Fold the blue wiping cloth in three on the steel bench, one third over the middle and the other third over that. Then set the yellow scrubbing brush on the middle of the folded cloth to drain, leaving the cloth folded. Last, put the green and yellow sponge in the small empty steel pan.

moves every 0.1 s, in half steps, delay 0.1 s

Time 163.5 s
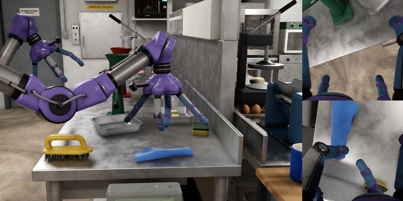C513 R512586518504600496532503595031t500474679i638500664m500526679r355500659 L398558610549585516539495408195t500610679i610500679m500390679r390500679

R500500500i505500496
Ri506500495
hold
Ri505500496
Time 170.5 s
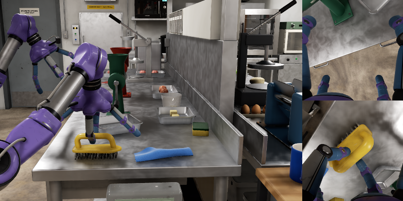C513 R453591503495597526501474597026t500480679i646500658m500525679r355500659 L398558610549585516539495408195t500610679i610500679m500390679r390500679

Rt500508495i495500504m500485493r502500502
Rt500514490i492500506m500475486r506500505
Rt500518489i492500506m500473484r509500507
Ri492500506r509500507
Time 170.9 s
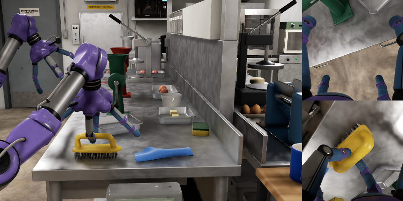C513 R453591503495597526501475597020t500483678i641500661m500522678r357500661 L398558610549585516539495408195t500610679i610500679m500390679r390500679

Rt500516490i492500506r508500506
Ri492500505r508500505
Ri492500505r508500505
Ri492500505r508500505
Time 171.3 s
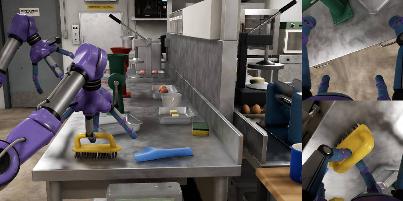C513 R453591503495597526501475597019t500483677i632500668m500522677r368500669 L398558610549585516539495408195t500610679i610500679m500390679r390500679

Ri492500504r508500505
Ri492500504
R500496500i493500504
R500484500
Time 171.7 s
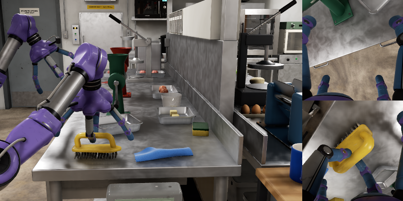C513 R453591503495597526501474597019t500483677i623500673m500522677r377500674 L398558610549585516539495408195t500610679i610500679m500390679r390500679

R502472499i496500502
R506462499
R509456500
R518454500503500501500
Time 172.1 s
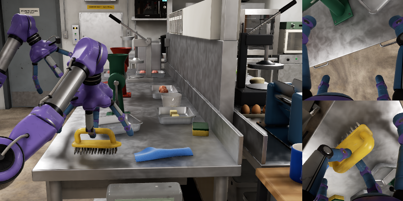C513 R453586503495597526501474597019t500483677i616500677m500522677r379500675 L398558610549585516539495408195t500610679i610500679m500390679r390500679

R524456500504500500500
R524462500504500500500
R520470499
R511484499503500501500
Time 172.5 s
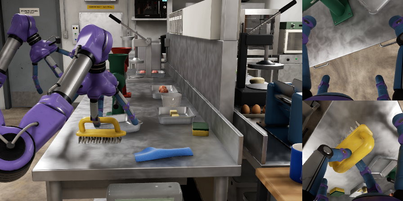C513 R458577503495596528501472596019t500483677i616500677m500522677r379500675 L398558610549585516539495408195t500610679i610500679m500390679r390500679

hold
hold
hold
R518500500500496500500
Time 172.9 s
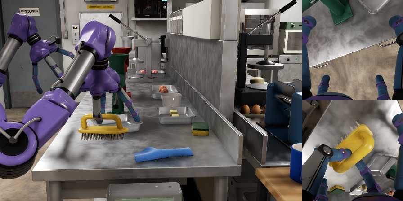C513 R459575503495596529501471596019t500483677i616500677m500522677r379500675 L398558610549585516539495408195t500610679i610500679m500390679r390500679

R538500502502492499500
R560500500502488499500
R572500499501486497500
R580502501501486497500
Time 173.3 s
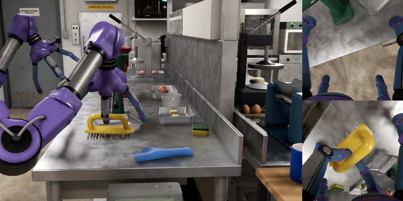C513 R466575503493595529496470595019t500483677i616500677m500522677r379500675 L398558610549585516539495408195t500610679i610500679m500390679r390500679

R581502503501486497500
R582502501501484497500
R582502501501484497500
R580502501501484497500
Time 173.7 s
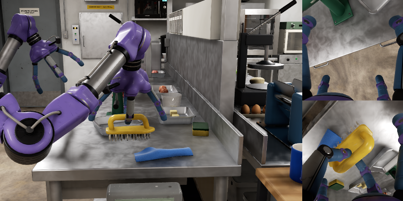C513 R484576503490595529485470594019t500483677i616500677m500522677r379500675 L398558610549586516539495408195t500610679i610500679m500390679r390500679

R579504502498484496500
R572512503494490496500
R563520503490496498500
R546520503488500499500
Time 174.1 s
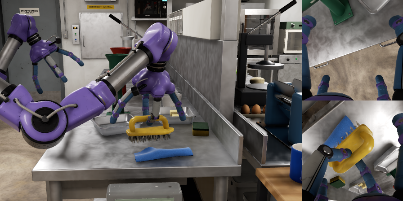C513 R499577503487595527475470592019t500483677i616500677m500522677r379500675 L398558610549586516539495408195t500610679i610500679m500390679r390500679

R530516503488502497500
R516510501492502497500
hold
hold
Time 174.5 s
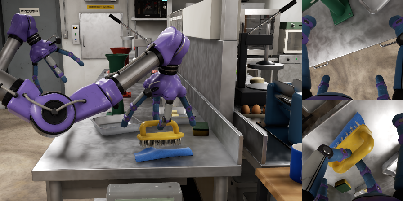C513 R507581504486597520474477594019t500483677i616500677m500522677r379500675 L398558610549586516539495408195t500610679i610500679m500390679r390500679

hold
R500506500499500498500t500515491m500474484
R502516499
R500520500
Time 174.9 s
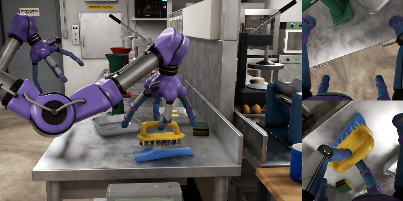C513 R508582503487597519474478594019t500483677i616500677m500522677r379500675 L398558610549585516539495408195t500610679i610500679m500390679r390500679

R500520500
R500518500
R500518500
hold
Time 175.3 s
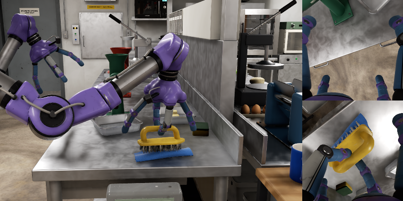C513 R508585503487597519474478594019t500483677i616500677m500522677r379500675 L398558610549585516539495408195t500610679i610500679m500390679r390500679

hold
R500500500
hold
hold
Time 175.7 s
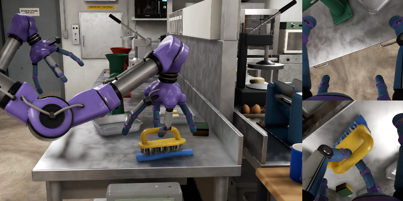C513 R508587503488597519474478594018t500483677i616500677m500521677r379500675 L398558610549585516539495408195t500610679i610500679m500390679r390500679

hold
R500504500
R500506500
R500508500
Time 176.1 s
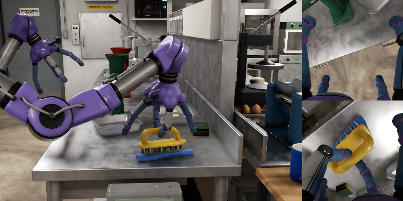C513 R508587503488597519474478594018t500483677i616500677m500521677r379500675 L398558610549585516539495408195t500610679i610500679m500390679r390500679

R500508500
R500508500
R500508500
R500508500
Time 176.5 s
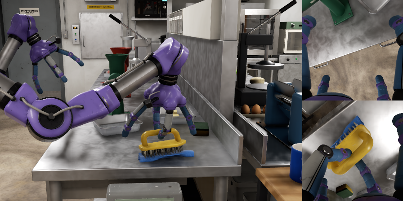C513 R508589503488597519474478594018t500483677i616500677m500521677r379500675 L398558610549585516539495408195t500610679i610500679m500390679r390500679

R500508500
R500508500
R500508500
R500508500
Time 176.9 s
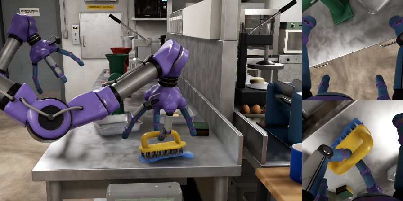C513 R508590503488597519474478594018t500483677i616500677m500521677r379500675 L398558610549585516539495408195t500610679i610500679m500390679r390500679

R500498500
hold
hold
hold
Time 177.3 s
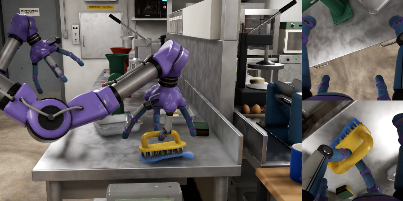C513 R508590503488597519474478594017t500483677i616500677m501521676r379500675 L398558610549585516539495408195t500610679i610500679m500390679r390500679

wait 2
Rt500509496m500486493
Rt500501500m500498500
Rt500498500m500502500
Rt500496499m500504499
R499502498t500488500i507500497m500509500r494500497
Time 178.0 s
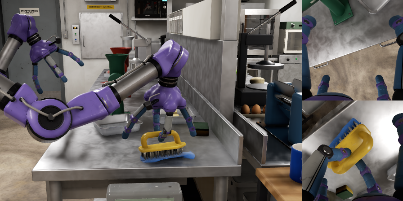C513 R508590503488597519474478594021t500482678i616500677m501522677r379500675 L398558610549585516539495408195t500610679i610500679m500390679r390500679

Rt500487501i516500491m499512501r486500491
R500500500i517500490m499509502r483500488
Ri516500490r488500492
Ri512500492r488500491
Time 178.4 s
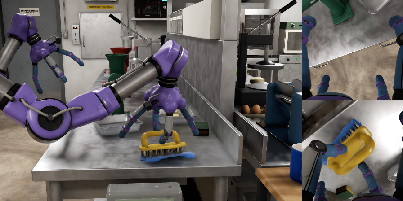C513 R508591503488597519474478594045t500469678i629500670m500533678r367500668 L398558610549585516539495408195t500610679i610500679m500390679r390500679

Ri510500493m500498501r492500493
Ri508500494r494500495
hold
Ri502500498m500499500
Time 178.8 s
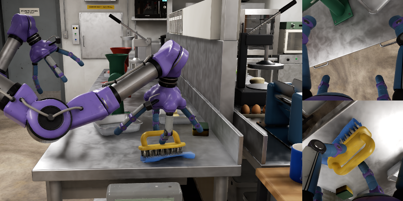C513 R508591503488597519474478594046t500468678i644500660m500533679r355500659 L398558610549585516539495408195t500610679i610500679m500390679r390500679

R500492500502500499500t500489501m500511500
R502474499504500498500t500477501m500523500
R504454500505500497500t500470500i503500497m500533499
R506438499507500497500t500467500m500537500
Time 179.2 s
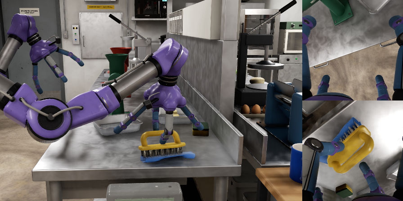C513 R508588503488597520474477594067t500456679i643500660m500542679r354500658 L398558610549585516539495408195t500610679i610500679m500390679r390500679

R508434507507500497500t500464499m500538499
R515436522505498496500t500469500m500535500
R518450533499496489500
R514472533496494478500t500488500m500511499
